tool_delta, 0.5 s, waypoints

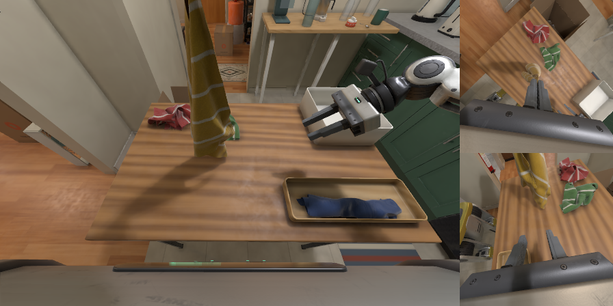R 213 291 288, -77 64 0, 0 0 100, 40. L -49 12 297, -18 94 29, 84 0 55, 2. Base. Head 0 54. Camera 1339, 0 81 58, 100 0 0

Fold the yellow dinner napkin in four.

R500500500 L497503499510500472501 B500500500
